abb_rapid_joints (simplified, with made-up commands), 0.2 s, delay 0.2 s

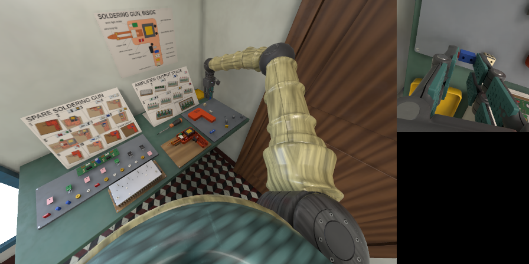R joints 111 40 38 59 -55 -68 -12, 924 -526 881, 1 -1 -100, -30 95 -1, 24. Torso joints 606. Base. Head -27 47. Camera 123 -37 1454, 61 -30 -73, -45 -89 0
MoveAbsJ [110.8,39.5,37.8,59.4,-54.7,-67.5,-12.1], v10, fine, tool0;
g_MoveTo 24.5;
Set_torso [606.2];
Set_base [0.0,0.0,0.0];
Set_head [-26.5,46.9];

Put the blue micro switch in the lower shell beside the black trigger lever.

MoveAbsJ [117.7,45.2,39.3,76.7,-62.6,-66.9,-32.0], v400, fine, tool0;
g_MoveTo 18.7;
Set_torso [605.3];
Set_base [0.1,0.0,0.0];
Set_head [-26.4,46.9];
